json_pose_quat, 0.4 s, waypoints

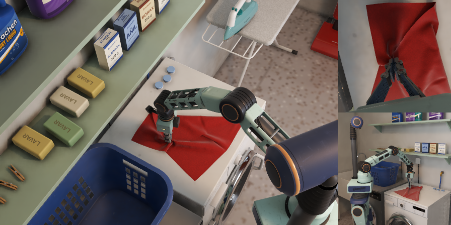R 532 372 888, 1 0 -100, 87 -48 1, 2. Camera -382 515 2478, 55 -9 -83, -23 -97 -4
{"arm": {"position": [0.532, 0.372, 0.888], "rotation": [0.003, 0.862, 0.508, 0.003], "gripper": 0.002}}

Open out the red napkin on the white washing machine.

{"arm": {"position": [0.525, 0.377, 0.874], "rotation": [0.005, 0.862, 0.507, -0.001], "gripper": 0.033}}
